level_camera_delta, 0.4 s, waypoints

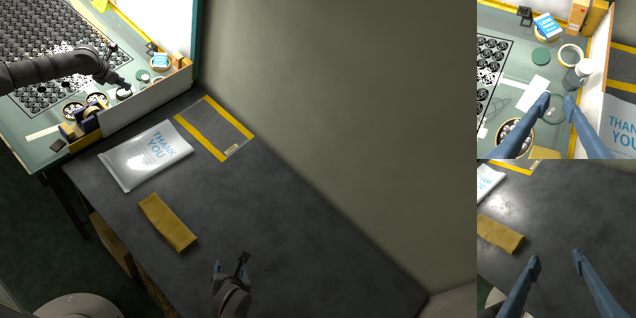R 137 1102 295, 9 83 56, 99 0 -15, 60. L -288 1125 1005, 34 85 41, 78 0 -63, 24. Camera 1272, 12 84 52, 99 -15 0

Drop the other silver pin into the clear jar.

R500500500 L498465497505507497530
